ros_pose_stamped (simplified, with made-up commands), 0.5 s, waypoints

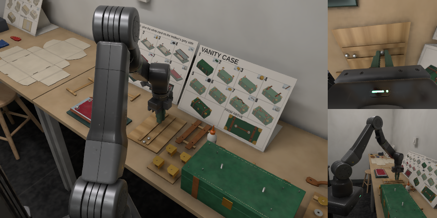R 426 363 42, 0 0 -100, 90 44 0, 12. Base. Camera 9 -428 834, 37 68 -64, 88 -48 0
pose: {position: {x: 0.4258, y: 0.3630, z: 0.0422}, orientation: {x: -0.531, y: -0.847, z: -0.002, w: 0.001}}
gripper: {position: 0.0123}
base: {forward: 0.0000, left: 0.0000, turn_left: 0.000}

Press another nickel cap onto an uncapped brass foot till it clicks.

pose: {position: {x: 0.3054, y: 0.5184, z: 0.0596}, orientation: {x: -0.490, y: -0.872, z: -0.002, w: -0.001}}
gripper: {position: 0.0000}
